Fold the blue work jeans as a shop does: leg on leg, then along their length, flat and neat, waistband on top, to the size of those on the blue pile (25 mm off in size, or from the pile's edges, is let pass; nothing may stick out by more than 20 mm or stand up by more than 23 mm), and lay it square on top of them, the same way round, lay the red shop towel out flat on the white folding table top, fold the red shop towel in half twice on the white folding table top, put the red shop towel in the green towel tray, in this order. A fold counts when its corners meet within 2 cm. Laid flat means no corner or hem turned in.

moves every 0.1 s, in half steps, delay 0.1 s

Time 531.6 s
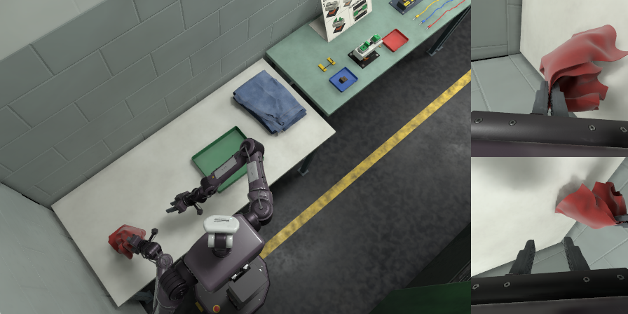C568 R418999379425564487476453415043e524914424 L368998338431563536550578461004e419960235

R511496505522474510500 L503480509506504502500
R509498504522472510500e519504501 L503478509504504501500
R509498504522472510500e522510500 L502480511504504501500
R513498506522474510500 L499480512506504502500
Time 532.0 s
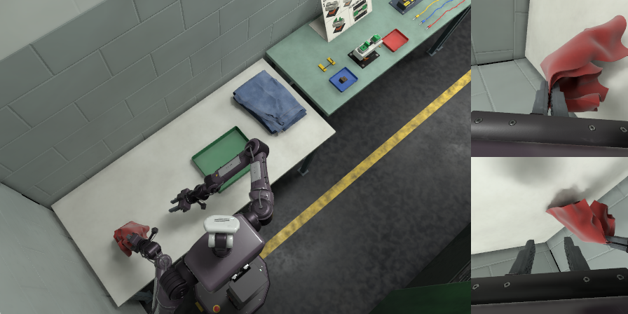C568 R419999380423561482495466406043e527915424 L369994341431561540549579463004e418959234

R511494505522474510500 L500478510507504500500
R511494502522474510500e513498499 L503478509506504499500
R512498503520474509500e518506498 L505480511504504501500
R513498506520474509500 L504478512504504501500
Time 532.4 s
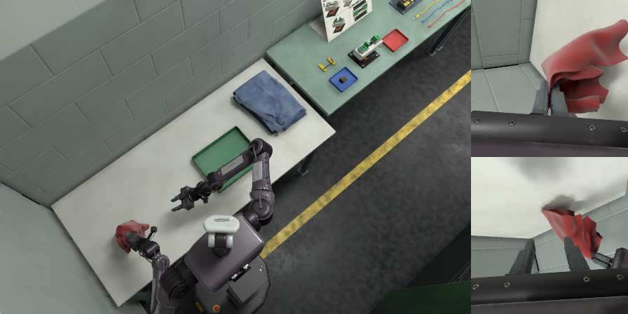C568 R422999381423559476519485403043e532915424 L369989344433559545547581465004e418958233

R513498506522474510500 L503476517504502501500
R513496506519476511500e514498500 L505474521506504502500
R513494509509486511500 L508470524506506502500
R517494511501496513500e533516494 L510466528503508502500
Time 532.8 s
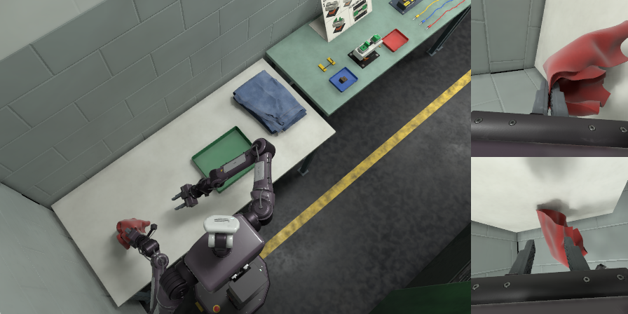C568 R424998383423557471535499406043e535914424 L369985347434557548546582466004e417959234

R518494510497500512500 L512464532502510501500
R517496511495502511500 L511462534503510502500
R515492513494502513500 L510460536502510504500
R517492511495500514500 L510460536502510504500
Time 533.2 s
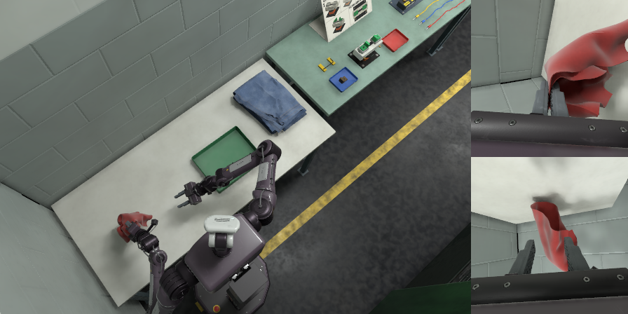C568 R427997385418549469535500406043e541917423 L371977355437555554543583465004e416961238

R518492512497500512500 L509458537503510502500
R518492512497502512500 L509458537503510502500
R518492512495502511500 L511458537503510502500
R517492514495502511500 L511460537503510502500e509528547
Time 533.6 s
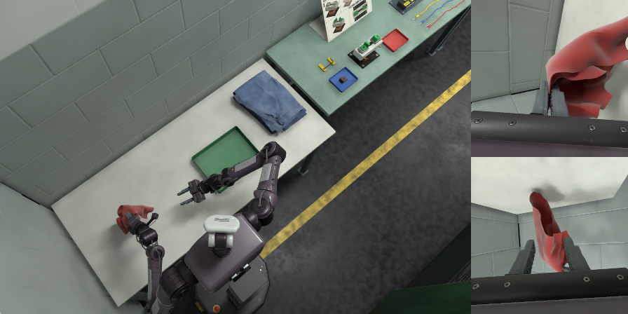C568 R431996389414540469534501406043e547918422 L372968364440553560538585463004e414964245

R517492514495502514500 L509462537503510502500
R518492512495500514500 L509462537502510504500
R517492511497500512500 L509462537502510504500
R515494510498502511500 L505464535503510502500
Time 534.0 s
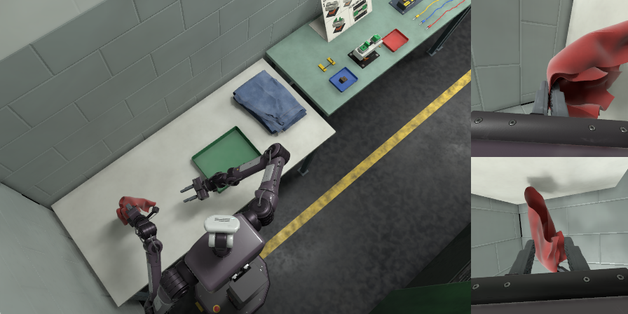C568 R435994392410530468534500406043e552920420 L374959373443551565533586462004e416970255

R508494506497502508500 L503478521
L502490504
R499498497
hold
